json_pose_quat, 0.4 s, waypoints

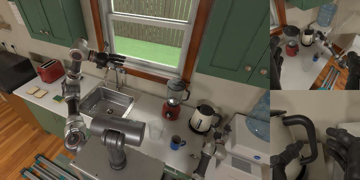R 733 -463 157, 100 0 0, 0 -100 0, 44, tips 0 -32 145, 23 30 147, 0 30 147, -23 30 147. L 441 184 680, 46 -79 -40, -82 -56 16, 126, tips 0 76 145, 23 -74 147, 0 -74 147, -23 -74 147. Base. Camera -166 -189 1128, 67 33 -66, 44 -90 -1
{"right": {"position": [0.733, -0.463, 0.157], "rotation": [0.002, 0.706, -0.002, 0.708], "gripper": 0.044, "thumb": [0.000, -0.032, 0.145], "index": [0.023, 0.030, 0.147], "middle": [0.000, 0.030, 0.147], "ring": [-0.023, 0.030, 0.147]}, "left": {"position": [0.441, 0.184, 0.680], "rotation": [0.312, 0.760, -0.352, 0.448], "gripper": 0.126, "thumb": [0.000, 0.076, 0.145], "index": [0.023, -0.074, 0.147], "middle": [0.000, -0.074, 0.147], "ring": [-0.023, -0.074, 0.147]}, "base": [0.000, 0.000, 0.000]}

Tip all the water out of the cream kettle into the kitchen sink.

{"right": {"position": [0.866, -0.462, 0.153], "gripper": 0.045, "index": [0.023, 0.031, 0.147], "middle": [0.000, 0.031, 0.147], "ring": [-0.023, 0.031, 0.147]}, "left": {"position": [0.441, 0.183, 0.680]}}
